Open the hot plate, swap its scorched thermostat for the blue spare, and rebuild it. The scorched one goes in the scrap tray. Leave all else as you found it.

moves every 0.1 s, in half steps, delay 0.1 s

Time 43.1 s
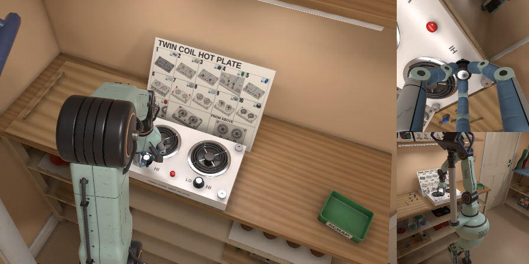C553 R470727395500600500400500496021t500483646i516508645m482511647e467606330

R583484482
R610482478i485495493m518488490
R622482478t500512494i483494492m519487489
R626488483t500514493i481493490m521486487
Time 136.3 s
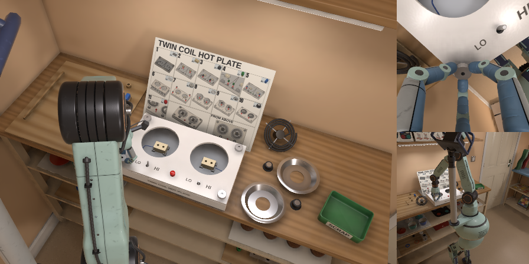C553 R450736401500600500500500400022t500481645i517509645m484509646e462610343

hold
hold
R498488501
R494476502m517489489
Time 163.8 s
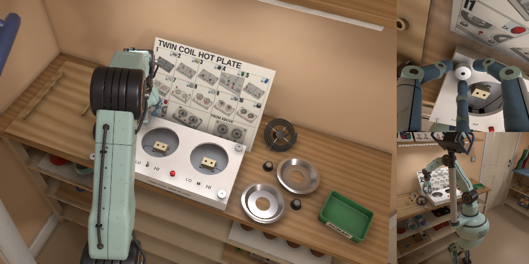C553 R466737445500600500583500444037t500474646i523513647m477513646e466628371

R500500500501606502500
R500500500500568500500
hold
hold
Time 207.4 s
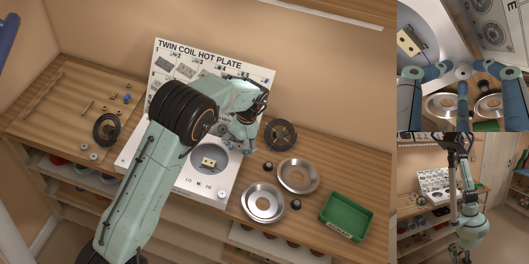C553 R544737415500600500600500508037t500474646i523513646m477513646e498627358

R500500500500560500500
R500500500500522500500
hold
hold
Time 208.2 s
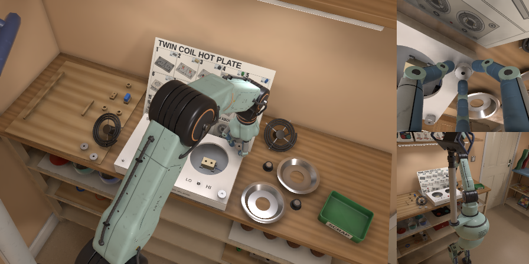C553 R544737415500600500593500464029t500479646i520511646m480511646e498627358

R502500499499444498500t500503497i495497497m504498497
R502500499499410498500t500509494i488492492m512493492
R500500500500396500500t500515492i482488488m518491489
R500500500500394500500i483489489m517491490
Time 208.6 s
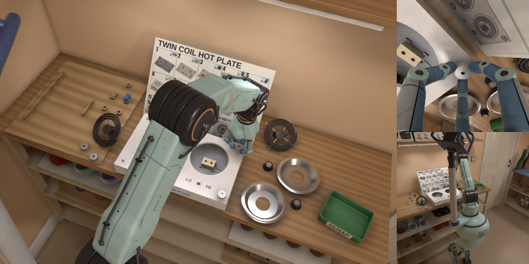C553 R544737415501600500600499505024t500480646i517510646m483509646e498627358

R500498500499392498500i484489490
R500498500499392498500
R500498500500392500500
R500498500500394500500m516492491
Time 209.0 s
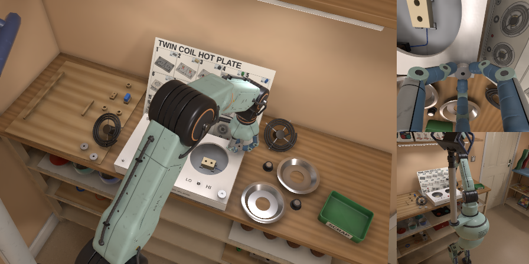C553 R544737415501600500565500576022t500481645i516510645m483509645e498627358

R500498500499394498500
R500498500499392498500
R500498500499392498500
R500498500500394500500
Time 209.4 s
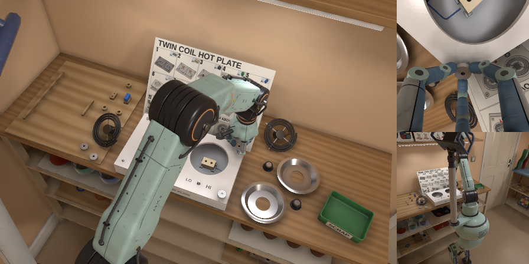C553 R544737415500600500489500599022t500481645i516510645m483509645e498627358

R500498500500394500500
R500498500499392498500
R500498500499392498500
R500500500499394498500
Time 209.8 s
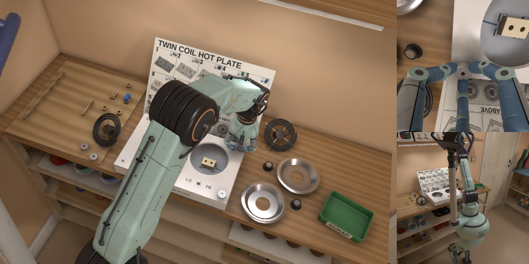C553 R544737415500600500420500560022t500481645i517509645m484509645e498627358

R500500500500392500500
R499500498500392500500
R499500498499394498500
R500498500499400498500m515490491
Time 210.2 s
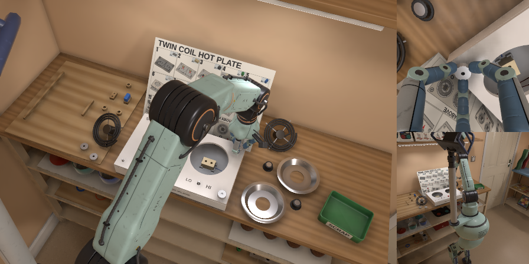C553 R544737415500600500401500484022t500481645i517509645m484509645e498627358

R500496500500438500500
R502494499500478500500
R502494499t500511495i487492493m512492494
Rt500509496i490493494m509494495
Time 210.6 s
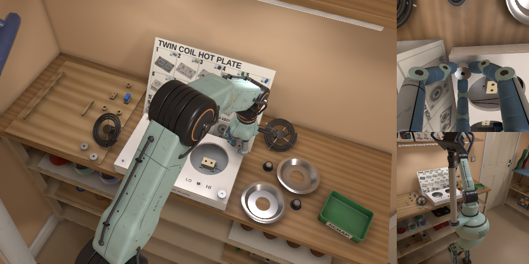C553 R544736415500600500420500440022t500481645i517509645m484509645e498627358

hold
hold
R500488500i489493494
R500474497500504500500
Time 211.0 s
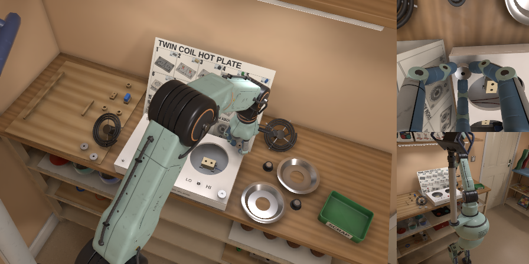C553 R544736415500600500420500440023t500481645i517509645m484509645e498627358

R507466493500522500500
R518468484500544500500
R538494467500568500500
R552526453501586502500t500510496i488492494m510493495
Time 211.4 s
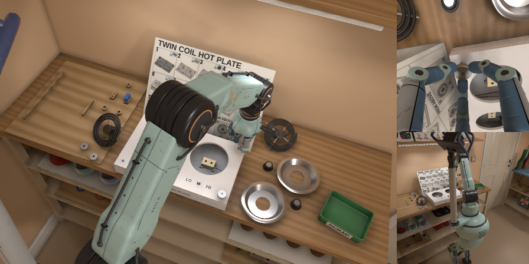C553 R546730413500600500411500455023t500481645i517509645m484509645e497625355

R559556448501592502500t500512495i486491493m512492494
R555570450500588500500t500513494i484490491m514491492
R542574462499568498500t500514493i484490490m514490492
R525568477499544498500
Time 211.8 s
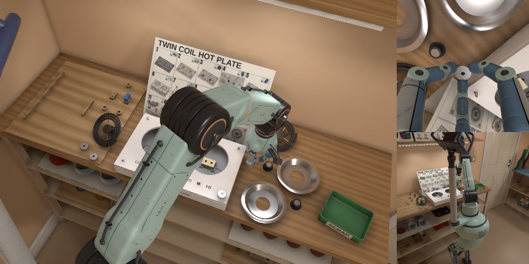C553 R558740403500600500402500519022t500481646i517509645m484509645e505628354

R512546489500520500500
R502524496500506500500
R500510500t500512495i488491494m512493494
Rt500509496i491493495m509494496
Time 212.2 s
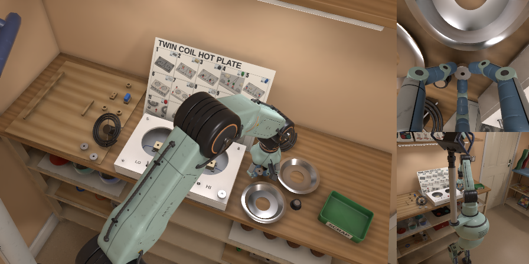C553 R562751399500600500408500539022t500481646i516509645m483508645e510633356

hold
Ri490493495
Rt500507497i492495496m507495497
Rt500502499i497498499m502498499
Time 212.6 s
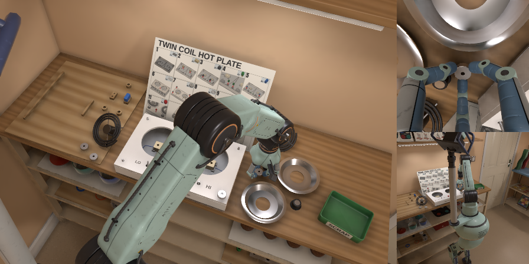C553 R562751400500600500408500539023t500481646i517509645m483509645e510633356

R500502500t500499500i501500500m499500500
R500500500t500497500i503501500m497502500
R500496500500502500500t500495500i504502500m496503500
R499480498500506500500t500492500i507505500m493505500
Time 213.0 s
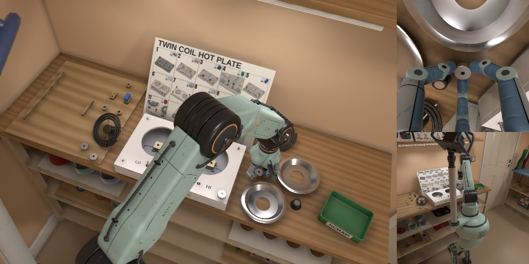C553 R562751400500600500408500539026t500479646i519510646m482510646e510633357

R496466498500512500500i506504501m494504501
R490458493500534500500
R485458486500560500500
R481464484500582500500
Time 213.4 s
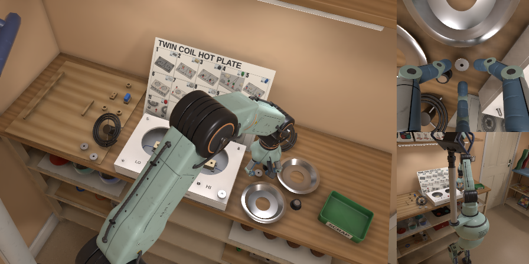C553 R561745399500600500414500551041t500471646i525514646m475514646e507630354

R480474482501594502500
R479480481501598502500i500501500
R478480479501598502500
R476480480500598500500
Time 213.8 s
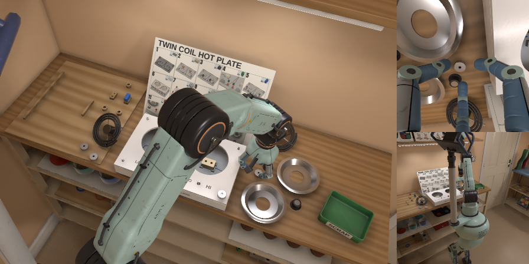C553 R556739395500600500465500594042t500471646i525514646m475514647e502624350

R477480482498600501500
R477484482500598503500
R478486479501600502500
R478488479501600502500
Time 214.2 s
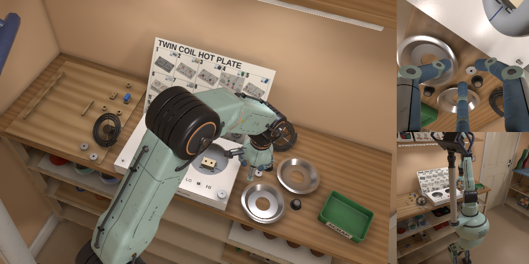C553 R551734391500600500538500593043t500471646i525515646m475514647e497619346

R477490482501598502500
R477490482500598500500
R479490481500598500500
R479490481501600502500
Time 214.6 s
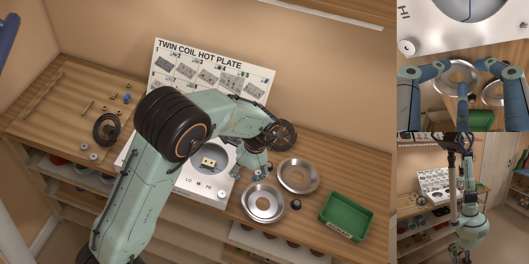C553 R546732386501600500591499542043t500471646i525515646m475514647e493616342

R478492479501600502500
R476492480501600502500
R476492480500600503500
R479492481498598501500
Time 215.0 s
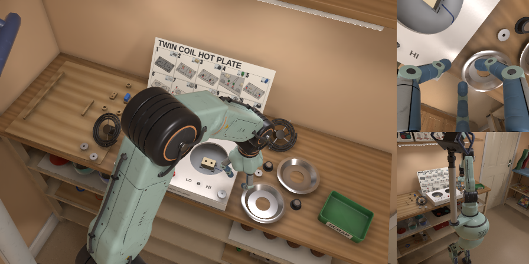C553 R541730382501600501595500468043t500471646i525515646m475514647e489612339

R479496481500598500500
R477498482500598500500
R477500482501598502500
R477502482501598502500
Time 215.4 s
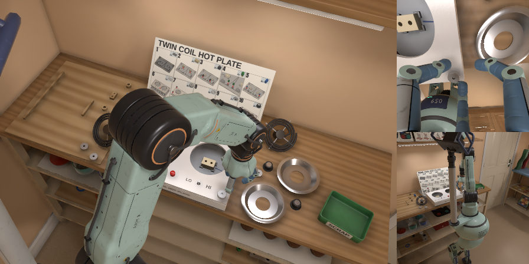C553 R536729378500600500547500412043t500471646i525515646m475514647e485610335

R478502479500600500500
R479502481500596500500
R480502482501590502500
R483502487501572502500
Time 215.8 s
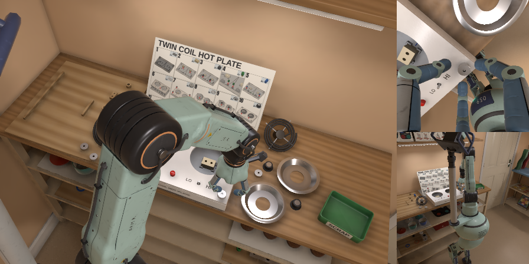C553 R531729373501600500475500403043t500471646i525515646m475514647e481608332

R489502491498548501500
R494500495498526501500
hold
hold
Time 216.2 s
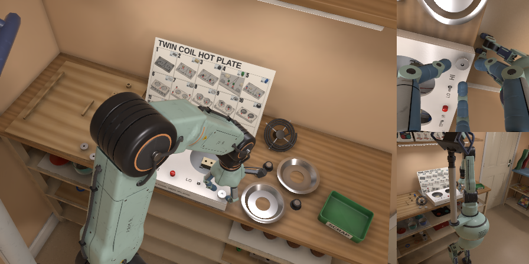C553 R529730371500600500439500420043t500471646i525515646m475514647e479607331

hold
R501520502
R500540503
R500542503
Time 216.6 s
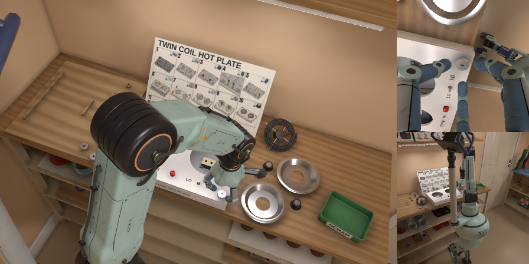C553 R529731371500600500439500421043t500471646i525515646m475514647e480608332

R498530501
R499516498
R499506498
hold
